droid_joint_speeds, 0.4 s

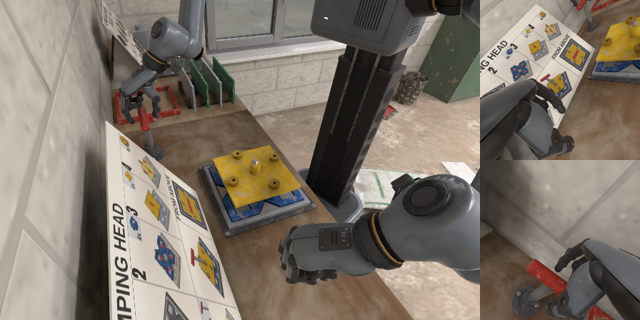R joints 96 58 -124 95 53 -42 103, 682 -245 924, 0 0 -100, 94 -34 0, 30, tips 16 15 123, 26 77 125, 6 44 74, -13 41 67. L joints 70 58 -99 43 -23 53 96, 686 327 915, 0 0 -100, -57 82 0, 24, tips 17 -19 124, 26 -74 125, 6 -44 75, -13 -41 66. Torso joints 687. Camera 906 402 1324, -51 -55 -66, -75 66 2

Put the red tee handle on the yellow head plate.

[0.00, 0.00, 0.00, 0.00, 0.00, 0.00, 0.00, 0.80, 0.002, 0.017, 0.000, 0.000, -0.021, 0.000, 0.000, 0.000, 0.000, 0.000, 0.000, 0.000, 0.00, 0.00, 0.00, 0.00, 0.00, 0.00, 0.00, 0.75, 0.000, 0.000, 0.000, 0.000, 0.000, 0.000, 0.000, 0.000, 0.000, 0.000, 0.000, 0.000, 0.000]
